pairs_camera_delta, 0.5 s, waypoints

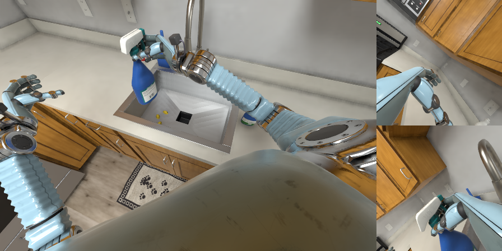R -175 -249 452, -95 30 10, -21 -85 48, 25, tips 16 63 129, 25 106 128, 7 103 128, -11 102 123, -28 99 106. L -499 -137 462, 44 -63 64, 89 41 -20, 108, tips 16 -23 126, 25 -155 127, 7 -155 127, -11 -156 122, -28 -156 103. Camera 1481, 0 -53 -85

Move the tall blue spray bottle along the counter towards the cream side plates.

R: position x=-131 y=-5 z=+33 rotation rx=-0.6 ry=+1.2 rz=+2.2 grip=-15 thumb thumb_x=+3 thumb_y=+26 thumb_z=-7 index index_x=-2 index_y=-16 index_z=-4 middle middle_x=-1 middle_y=-11 middle_z=-4 ring ring_x=+0 ring_y=-3 ring_z=+0 little little_x=+0 little_y=+0 little_z=+0 | L: position x=+5 y=+3 z=+11
